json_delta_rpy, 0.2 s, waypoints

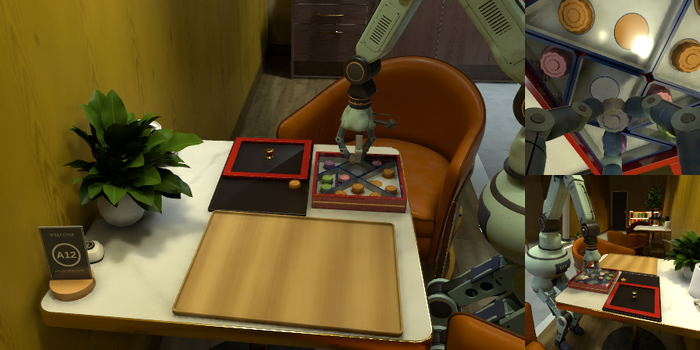R 377 -109 819, 0 0 -100, 71 70 0, 25, tips 0 -19 147, 19 11 146, -18 11 146. Base. Camera 216 1231 1538, 26 -82 -50, -96 -29 -2

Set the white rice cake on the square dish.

{"arm": {"position": {"x": -7.0, "y": -6.5, "z": -12.4}, "rotation": {"roll": -0.2, "pitch": 0.4, "yaw": -0.2}, "grip": 0.08, "thumb": {"thumb_x": 0.0, "thumb_y": 4.9, "thumb_z": -2.1}, "index": {"index_x": -6.4, "index_y": -3.4, "index_z": -2.7}, "middle": {"middle_x": 5.8, "middle_y": -3.9, "middle_z": -2.6}}}
